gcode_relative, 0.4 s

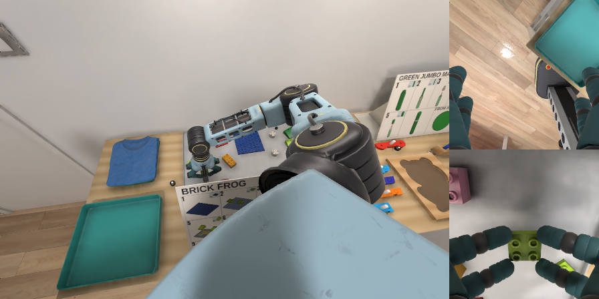R 382 -244 34, 0 0 -100, 57 82 0, 20, tips 19 -18 109, 19 18 109, -19 18 109, -19 -17 109. L 456 342 370, 0 0 -100, 0 -100 0, 112, tips 19 66 131, 19 -66 131, -19 -66 131, -19 66 131. Base. Head -48 55. Camera 102 -53 676, 38 -43 -82, -74 -67 0

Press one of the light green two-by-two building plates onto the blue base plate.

T1 G91 G1 X-11.2 Y-91.0 Z6.4 A0.1 B-0.2 C-1.2 S4.8
T1 M100 (ring) 0.0 -0.5 1.0
T2 G91 G1 X-0.1 Y-0.3 Z0.1
